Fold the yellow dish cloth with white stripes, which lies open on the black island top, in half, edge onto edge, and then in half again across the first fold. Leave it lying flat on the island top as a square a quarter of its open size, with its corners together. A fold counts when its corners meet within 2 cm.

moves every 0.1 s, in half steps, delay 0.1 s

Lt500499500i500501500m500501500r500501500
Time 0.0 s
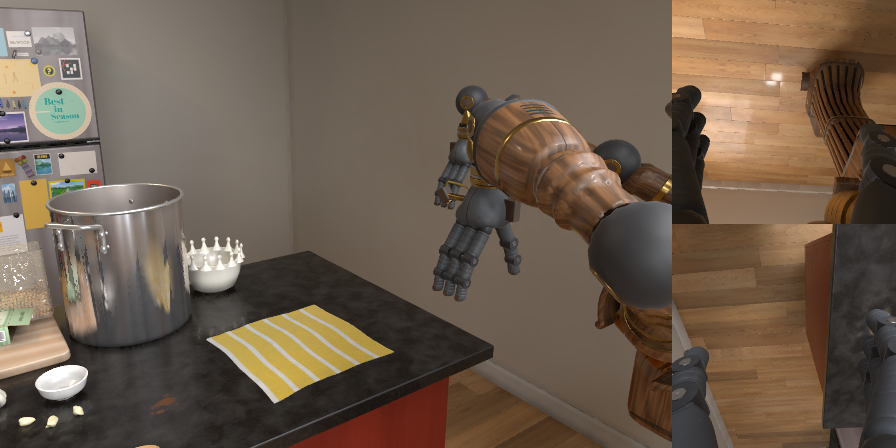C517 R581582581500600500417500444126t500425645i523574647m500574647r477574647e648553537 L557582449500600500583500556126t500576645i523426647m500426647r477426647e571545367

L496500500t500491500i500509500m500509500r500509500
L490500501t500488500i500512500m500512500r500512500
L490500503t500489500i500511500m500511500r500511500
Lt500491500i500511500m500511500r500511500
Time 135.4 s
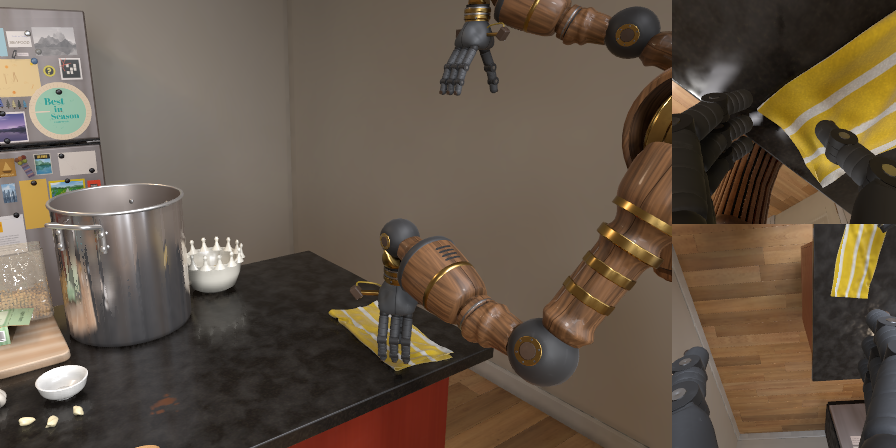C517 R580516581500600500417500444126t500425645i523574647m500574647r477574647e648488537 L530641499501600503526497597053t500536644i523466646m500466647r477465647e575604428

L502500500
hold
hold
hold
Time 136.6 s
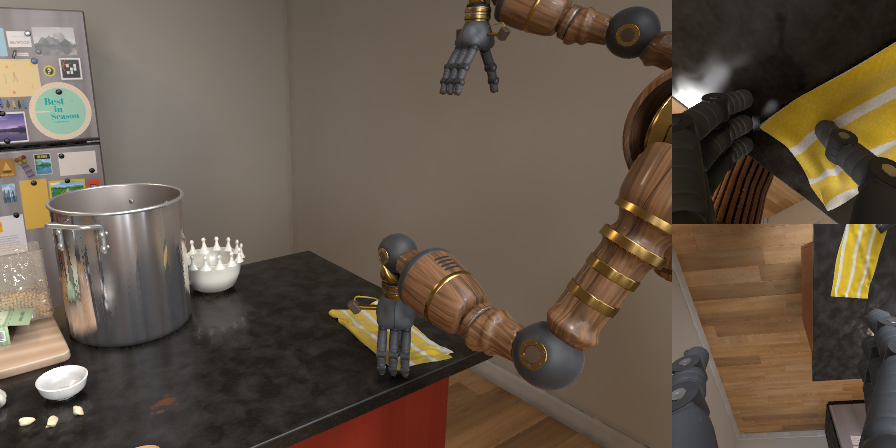C517 R581516581500600500417500444126t500425645i523574647m500574647r477574647e648488537 L529647498500600502519498598051t500535645i523467646m500466647r477466647e577605427

L501506506t500484497i500508499m500509499r500509499
L501506508t500484496i500509498m500511498r500511498
L503504508t500484496i500510499m500512499r500511499
L503502508t500486496i500510498m500511498r500511498
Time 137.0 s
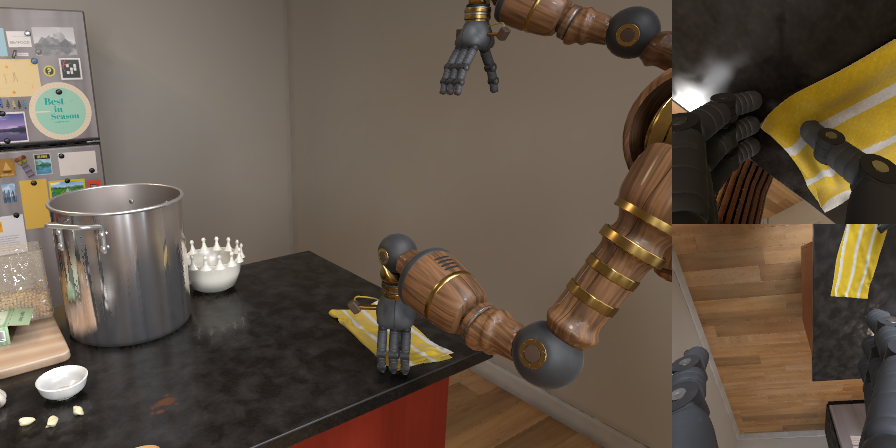C517 R581516581500600500417500444126t500425645i523574647m500574647r477574647e648488537 L529648499500600502519498598026t500519641i523476645m500475645r477476645e577606429

L501502506504500500500t500490498i500508499m500509499r500509499
L501502506t500495500i500506500m500507500
L502500504t500499502m500504501r500503501
L501500506t500502502i500502501r500502501
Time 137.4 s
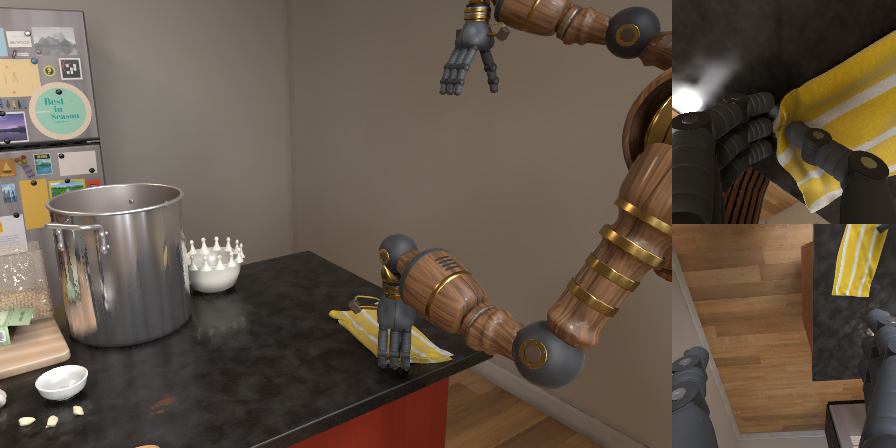C517 R581516581500600500417500444126t500425645i523574647m500574647r477574647e648488537 L530648501500600504519496598009t500510640i523484644m500484644r477484644e578606429

L501500506502500498500t500503502
L501502506t500501502i500501501
L501502506m500502500r500501500
L501502506502500500500t500498500i500502500m500503500r500502500
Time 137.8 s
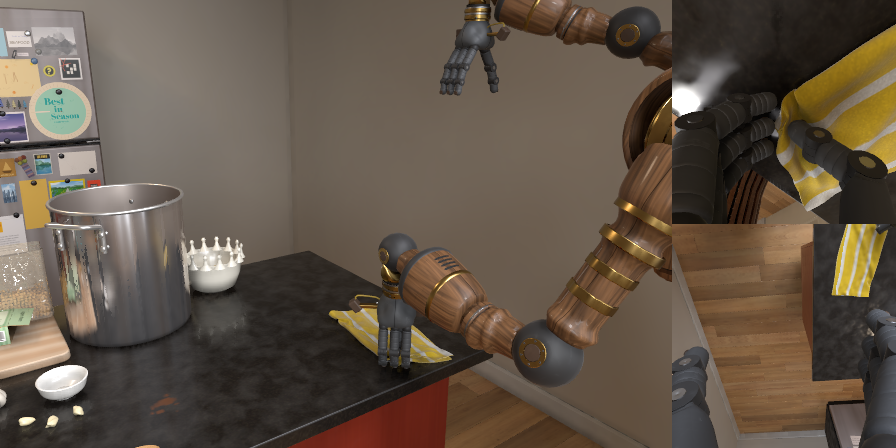C517 R581516581500600500417500444126t500425645i523574647m500574647r477574647e648488537 L530648502501600504519495598010t500512642i523485645m500485645r477485645e578606430

L502502504t500491497i500506499m500506499r500506499
L502502504t500488495i500508498m500507498r500508498
L501502506t500488494i500509498m500508498r500508498
L501500506t500490495i500507498m500508498r500506498
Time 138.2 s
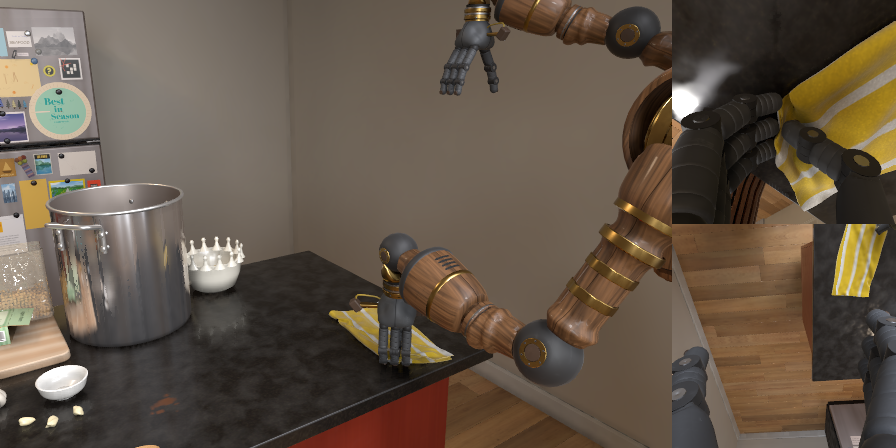C517 R581516581500600500417500444126t500425645i523574647m500574647r477574647e648488537 L530648503501600505519495598000t500506640i523492644m500488645r477492643e578606431

L503500506t500490495i500505499m500509498r500505499
Lm500510497
L502502504t500491496i500503500m500511497r500503500
L501502506t500491496m500512497
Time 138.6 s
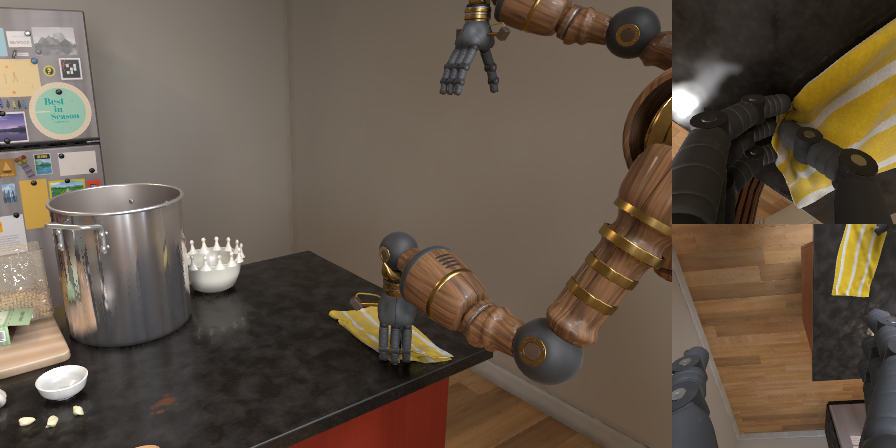C517 R581516581500600500417500444126t500425645i523574647m500574647r477574647e648488537 L530648504501600505519495598000t500504640i523496643m500487646r477496643e578606432

Lr500502500
Lt500491496i500502499m500513496
L502504502t500491495i500502499m500514495r500502499
Lt500490495i500502499
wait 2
Lr500502500
L503492506i500501500m500515495
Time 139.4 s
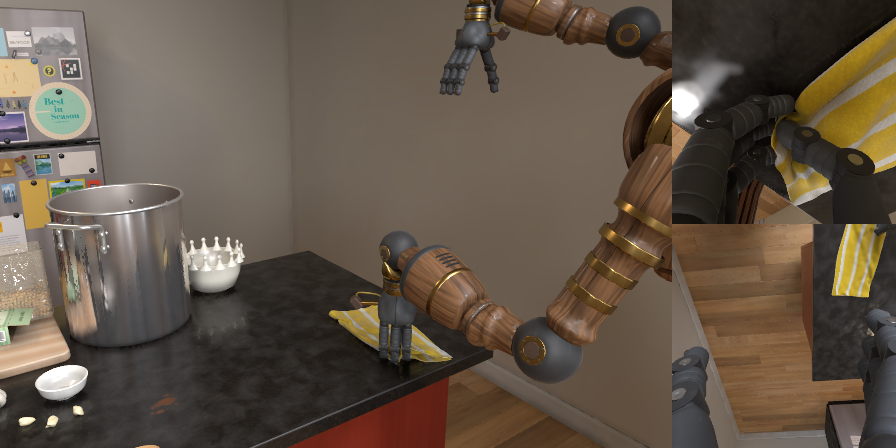C517 R581516581500600500417500444126t500425645i523574647m500574647r477574647e648488537 L530648505500600505519495598000t500503640i523499642m500486646r477499642e579606433

L507472513496500500500
L507456527492498501500
L511456544492496501500t500490495i500502500m500516495
L514466556492494501500
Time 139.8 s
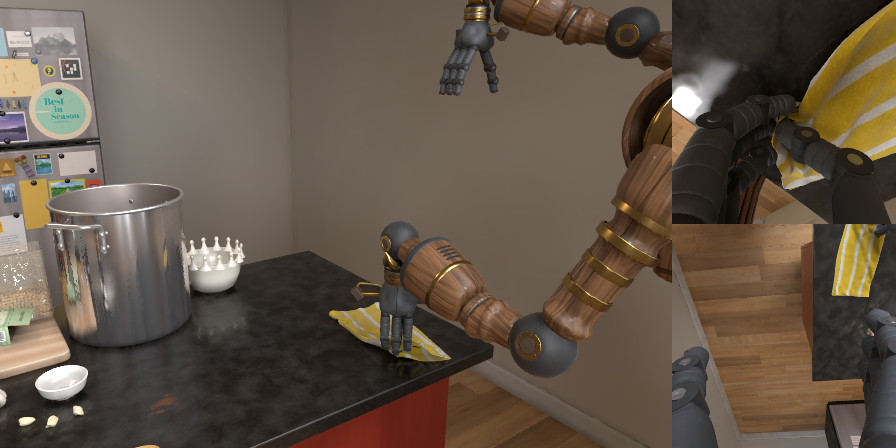C517 R580516581500600500417500444126t500425645i523574647m500574647r477574647e648488537 L531641509500600501518499598000t500502640i523500642m500486647r477500642e579605442

L513476562492492501500r500501500
L509482561490492501500t500490495m500517494
L507484557490492501500i500501500r500502500
L505488543494494501500t500489495
